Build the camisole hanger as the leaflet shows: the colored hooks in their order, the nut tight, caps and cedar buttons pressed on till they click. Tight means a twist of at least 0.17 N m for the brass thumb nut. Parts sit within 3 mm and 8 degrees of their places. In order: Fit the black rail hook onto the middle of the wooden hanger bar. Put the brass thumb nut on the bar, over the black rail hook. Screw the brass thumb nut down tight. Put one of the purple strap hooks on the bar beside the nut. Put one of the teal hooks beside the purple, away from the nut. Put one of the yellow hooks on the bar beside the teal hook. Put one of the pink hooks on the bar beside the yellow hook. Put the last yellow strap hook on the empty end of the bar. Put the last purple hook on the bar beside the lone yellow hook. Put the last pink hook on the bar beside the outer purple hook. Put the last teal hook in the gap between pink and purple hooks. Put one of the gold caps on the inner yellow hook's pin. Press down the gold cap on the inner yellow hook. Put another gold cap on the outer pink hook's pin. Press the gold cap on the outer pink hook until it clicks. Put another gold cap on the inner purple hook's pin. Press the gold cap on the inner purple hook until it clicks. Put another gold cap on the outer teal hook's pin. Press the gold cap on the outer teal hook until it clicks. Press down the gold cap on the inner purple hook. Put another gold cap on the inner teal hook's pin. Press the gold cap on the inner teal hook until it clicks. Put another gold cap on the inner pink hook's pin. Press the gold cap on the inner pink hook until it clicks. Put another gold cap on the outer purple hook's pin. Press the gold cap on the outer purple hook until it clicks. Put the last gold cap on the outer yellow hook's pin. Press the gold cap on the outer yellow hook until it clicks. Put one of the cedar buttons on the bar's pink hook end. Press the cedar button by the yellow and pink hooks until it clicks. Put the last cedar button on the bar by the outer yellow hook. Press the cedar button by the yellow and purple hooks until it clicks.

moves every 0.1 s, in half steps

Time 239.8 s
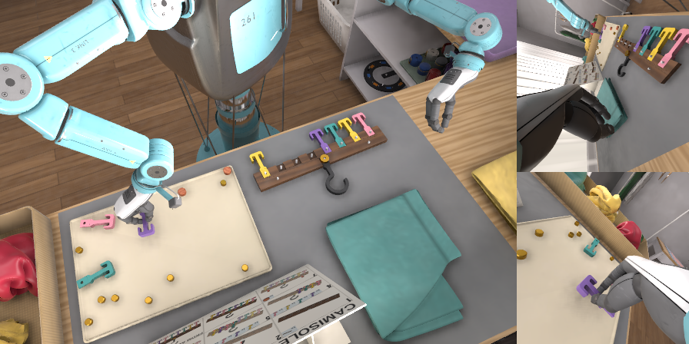C560 R418706337503600502409503459000t518537624i516556625m507545563e392605355 L604684386517586453586510550010t515466624i521441625m504441625e578646475

R523486500503464495500
R525488501503464495500
R528488503503464495500
R530488502503462495500e492490508
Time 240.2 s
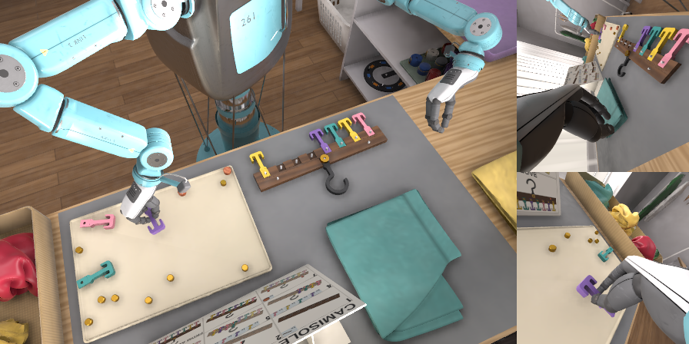C560 R423704337505600505423507437000t517537624i516556625m507545563e391602356 L604684386517586453586510550010t515466624i521441625m504441625e578646475

R532488503503462495500
R536490502503462495500
R536490502505462496500
R538490504505464496500
